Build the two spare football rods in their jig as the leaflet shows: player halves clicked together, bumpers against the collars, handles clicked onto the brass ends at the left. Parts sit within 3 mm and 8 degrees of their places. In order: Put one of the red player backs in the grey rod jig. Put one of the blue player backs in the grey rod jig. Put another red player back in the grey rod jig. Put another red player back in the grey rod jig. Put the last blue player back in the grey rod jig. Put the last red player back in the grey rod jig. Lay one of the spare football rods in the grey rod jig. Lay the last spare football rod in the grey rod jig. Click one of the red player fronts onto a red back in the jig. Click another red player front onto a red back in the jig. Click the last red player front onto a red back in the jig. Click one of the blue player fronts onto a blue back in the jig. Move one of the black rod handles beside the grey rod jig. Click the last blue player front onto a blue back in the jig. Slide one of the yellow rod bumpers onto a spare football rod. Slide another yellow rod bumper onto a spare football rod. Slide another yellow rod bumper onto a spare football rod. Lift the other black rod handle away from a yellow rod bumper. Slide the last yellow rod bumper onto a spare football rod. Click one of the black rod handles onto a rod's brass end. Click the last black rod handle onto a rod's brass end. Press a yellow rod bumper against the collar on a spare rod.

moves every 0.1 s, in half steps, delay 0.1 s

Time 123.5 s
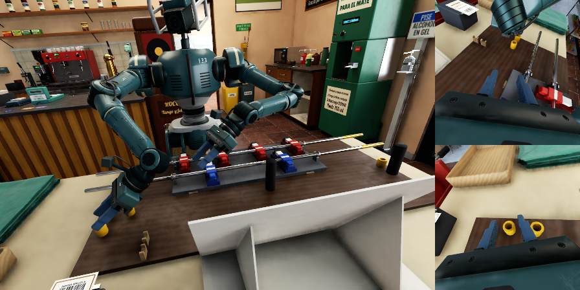C525 R409590346426557465457500591043e403522412 L474574385426558465457500590041e567543458

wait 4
R502508499
R502520499
R502528499
R499530498498500501500
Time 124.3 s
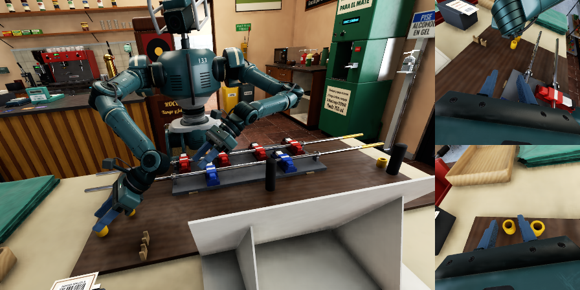C525 R410593346426557465457500590043e405525412 L474574385426558465457500590041e567543458

R500526500
R500516500
R502506499
hold
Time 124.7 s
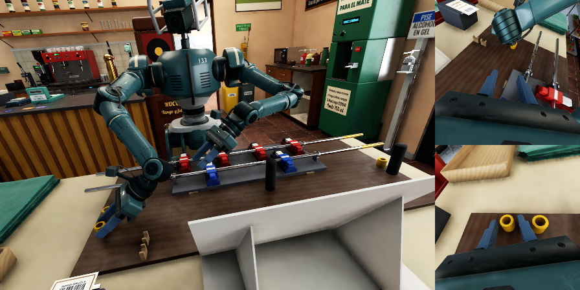C525 R410597346426557464457501590043e406528412 L474574385426558465457500590041e567543458

hold
R500500500500500500460
R500500500500500500460
R500500500500500500460
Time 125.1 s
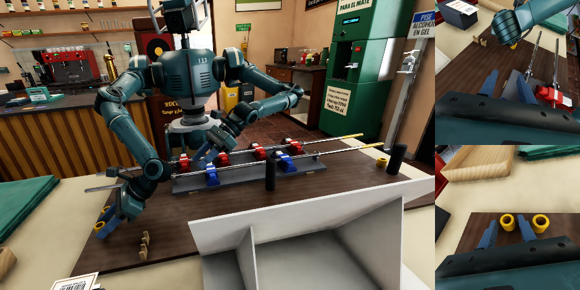C525 R410597346426557464457501590036e406528412 L474574385426558465457500590041e567543458

hold
hold
hold
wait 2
R500482500
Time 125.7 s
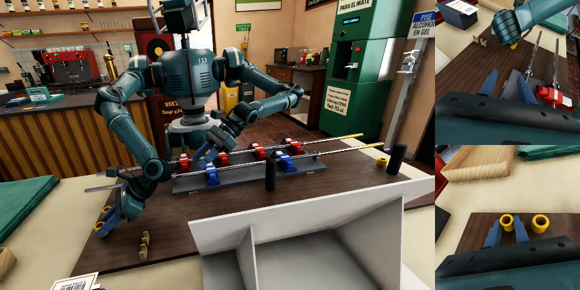C525 R410597346426557464457501590026e406528412 L474574385426558465457500590041e567543458

R498458501502500499500
R495424504511494502500
R492404512524484508500
R480410527544470514500
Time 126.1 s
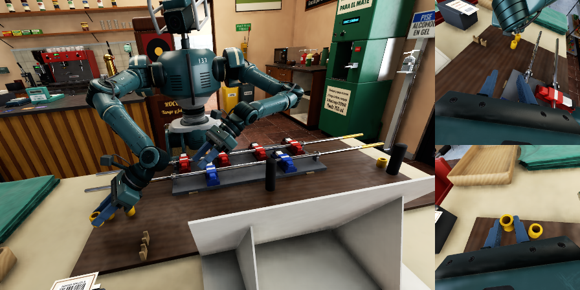C525 R409583347427558465452492587026e400517412 L474574385426558465457500590041e567543458

R469434544558460517500
R461462555565456519500
R458482558565454519500
R458496558564452517500
